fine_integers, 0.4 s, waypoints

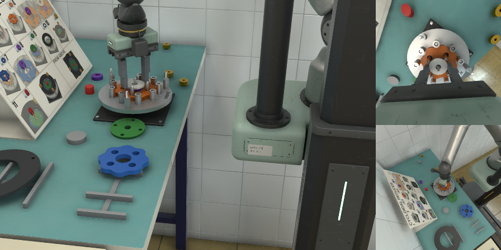R 124 471 74, 0 0 -100, 65 -76 0, 46. Camera -1028 182 614, 86 12 -49, 14 -99 1
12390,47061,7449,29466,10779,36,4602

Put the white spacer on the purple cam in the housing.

12402,47054,6453,29468,10776,44,3604
